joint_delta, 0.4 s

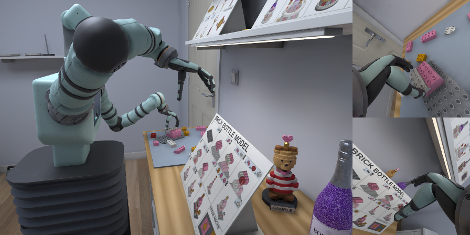R joints 121 87 -81 135 -148 123 -141, 413 -265 383, 16 -27 -95, 93 -27 23, 81, tips 13 -10 103, 18 89 104, 3 89 105. L joints 16 31 0 121 52 -123 82, 454 344 70, 0 1 -100, -88 -47 0, 62, tips 13 -1 105, 18 -76 105, 3 -76 105. Torso joints 273. Base. Camera 228 -883 504, 19 94 -29, 98 -20 -2

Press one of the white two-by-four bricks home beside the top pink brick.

Rt500500500 L505497506502514484505509t500502500i500496500m500496500 B500500500
